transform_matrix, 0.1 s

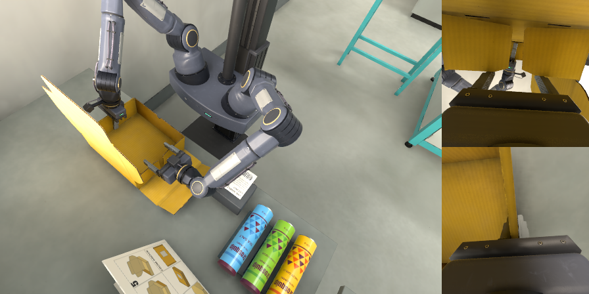R 497 -176 23, 16 -2 -99, -1 -100 2, 11. L 502 86 94, -1 -98 -20, 100 -1 0, 87. Base. Camera 784 491 927, -47 -26 -84, -62 78 11
right matrix: 0.987 -0.013 0.162 0.497 -0.010 -1.000 -0.022 -0.176 0.162 0.020 -0.987 0.023; gripper: 0.011
left matrix: 0.002 1.000 -0.011 0.502 0.205 -0.011 -0.979 0.086 -0.979 0.000 -0.205 0.094; gripper: 0.087
base: 0.000 0.000 0.000

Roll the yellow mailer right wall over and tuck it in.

right matrix: 0.985 -0.020 0.173 0.497 -0.014 -0.999 -0.037 -0.176 0.174 0.034 -0.984 0.007; gripper: 0.009
left matrix: -0.002 1.000 -0.014 0.501 0.210 -0.013 -0.978 0.087 -0.978 -0.005 -0.210 0.090; gripper: 0.085
